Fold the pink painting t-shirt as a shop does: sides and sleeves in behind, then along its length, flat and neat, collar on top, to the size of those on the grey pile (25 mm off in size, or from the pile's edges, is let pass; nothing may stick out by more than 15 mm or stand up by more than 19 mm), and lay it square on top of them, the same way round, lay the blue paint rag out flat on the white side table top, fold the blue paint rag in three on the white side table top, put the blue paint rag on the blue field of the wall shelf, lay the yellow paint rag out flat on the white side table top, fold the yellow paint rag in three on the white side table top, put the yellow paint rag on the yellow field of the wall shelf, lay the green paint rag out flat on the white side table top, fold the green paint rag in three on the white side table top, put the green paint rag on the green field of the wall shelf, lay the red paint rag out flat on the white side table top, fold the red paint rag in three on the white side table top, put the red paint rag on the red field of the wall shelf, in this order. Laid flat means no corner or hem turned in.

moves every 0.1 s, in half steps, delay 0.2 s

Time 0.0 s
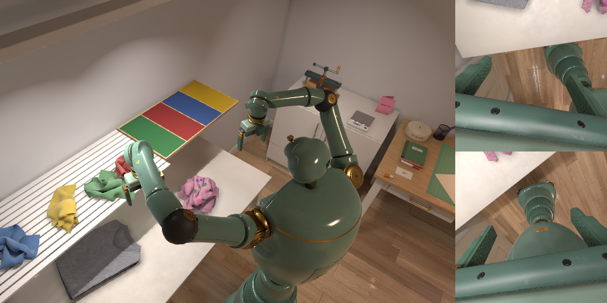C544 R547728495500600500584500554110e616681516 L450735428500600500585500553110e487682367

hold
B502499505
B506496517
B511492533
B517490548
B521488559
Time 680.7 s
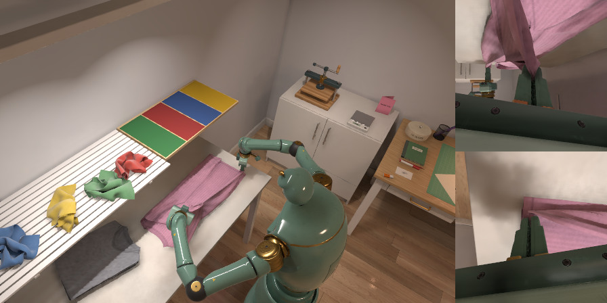C544 R554867587500600500481500402002e627813582 L476840490510564576408476532003e499816383

R486504511501492502500 L460528527499498506500
R486504508501492502500 L463528523498498504500
R487506510502494499500e483496496 L464530522497500507500
R489506512502494499500 L466534521497500507500
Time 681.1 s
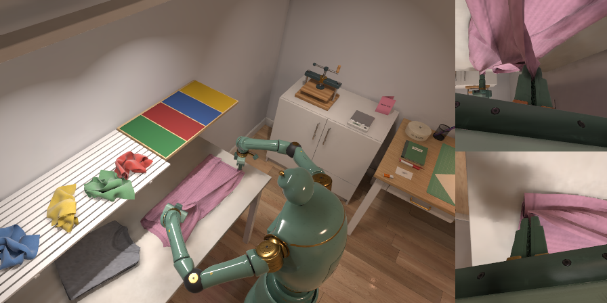C544 R551869589500600500487500401002e623814581 L467846496507565575409474532003e496818391

R487504510500492500500 L466534521497500507500
R491506508500492500500 L468534520497500507500
R493506507 L475526516
R494502506501496502500 L483518511498500504500
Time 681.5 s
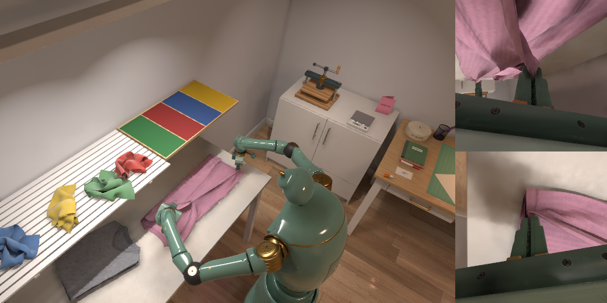C544 R548870591501600500492500400002e620813580 L460853501505567574410471533003e496821398

R498500504 L492508505
hold
hold
hold
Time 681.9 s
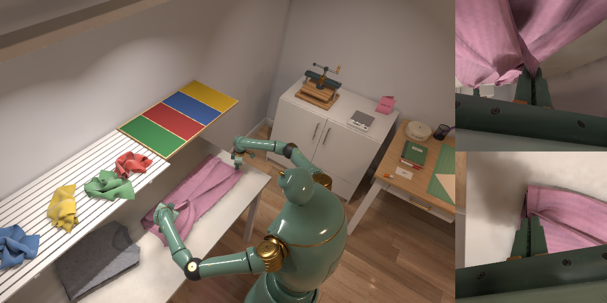C544 R547871592500600500494500400002e619814579 L457857503504568573411469534003e496822403

hold
R500500500500498500500 L497504502
R500502500 L494510506498498501500
R498504501500498500500 L487516510498498504500
R498504504500496500500 L482520513496500505500
R498506504500496500500 L482524516494500506500
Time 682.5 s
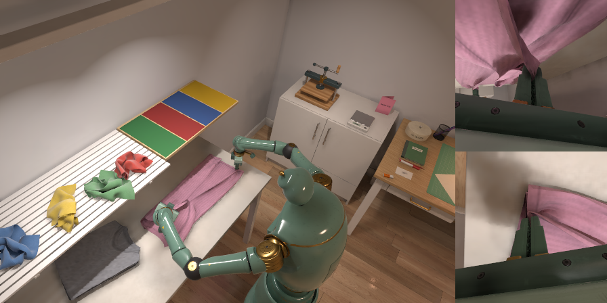C544 R547871592500600500495500400002e619814579 L456858504504569573411469534003e496823404

R497508502500496500500 L482524516494498506500
R498508501500496500500 L483524515494498506500
R498506501500496500500 L483524515493500507500
R497506502500496500500 L482524513493500507500
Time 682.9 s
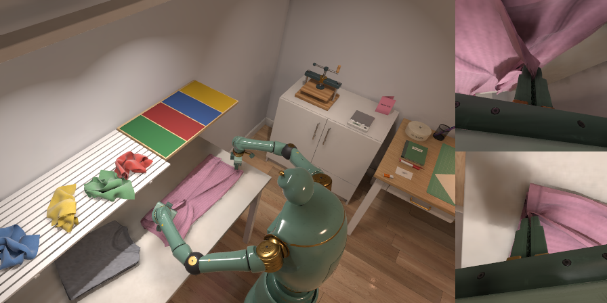C544 R546873593500600500497500400002e617816578 L452864508501572570412467535003e496824413

R495508503500496500500 L482524513492498505500
R497506502500496500500 L487520510493498504500
R499502503 L493512507495500503500
L498504504498500504500
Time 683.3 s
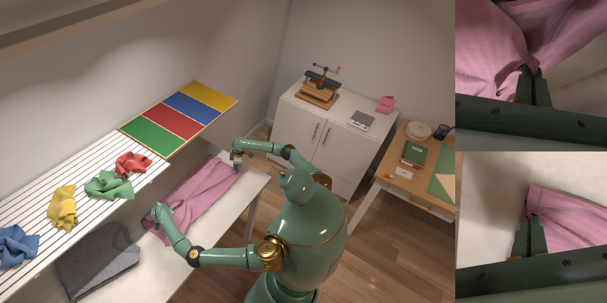C544 R545875593500600500500500400002e616816578 L448869510498575566413466536003e496824419

L500500500
hold
hold
hold
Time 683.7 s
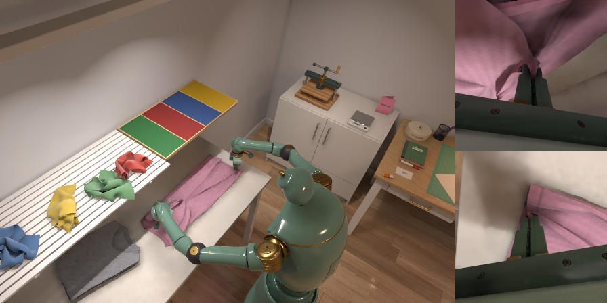C544 R545875594500600500501500400002e616817578 L448871511497576564414465537003e497824422

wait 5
L500498500500500500527
hold
L502498499
hold
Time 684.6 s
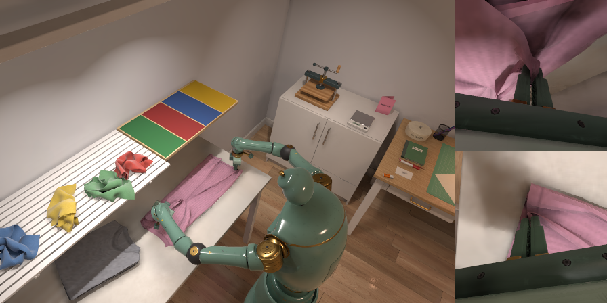C544 R545875594500600500501500400002e616817578 L447871511497576564414465537017e497824422

L501498497
L500496500
L500488496
L502478487
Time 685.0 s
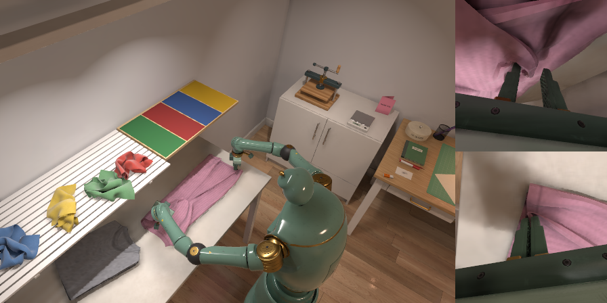C544 R545875594500600500501500400002e616817578 L447871511497576564414465537030e497824422

L502468480499502503509
L501462476497506507500
L502466477493512511500
L502478485490518518500
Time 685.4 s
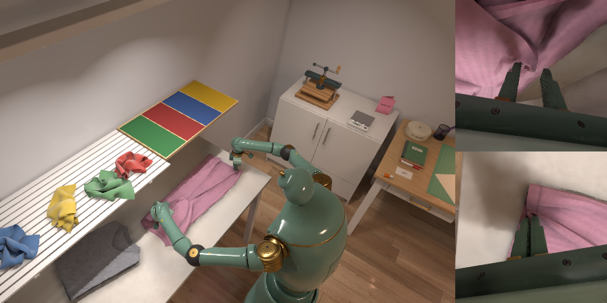C544 R545875594500600500501500400002e616817578 L447866508496577564415464538039e495822417

L501488490488522522500
L500492493488522522500
L503494493488522522500
L500494493487522525500
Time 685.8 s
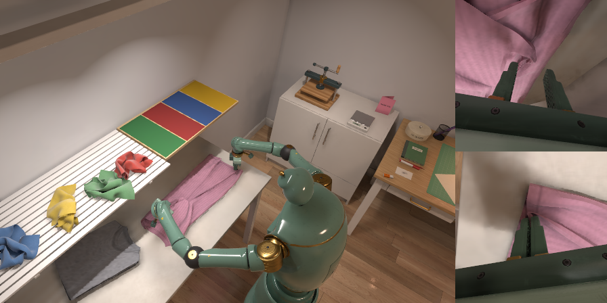C544 R545875594500600500501500400002e616817578 L447861505494581559427456552039e495819415

L500492493487522525505
L501492494489522524500
L499494494488520522500
L499494494488522522497
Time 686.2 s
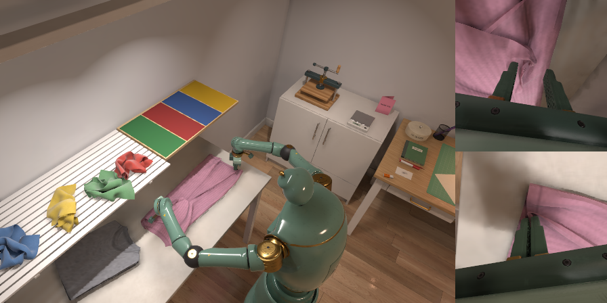C544 R545875594500600500501500400002e616817578 L448860504489584553443451566043e494818415

L501494494488522522500
L500494493489522524500
L500492496489522524500
L500494496488522522500e499488498
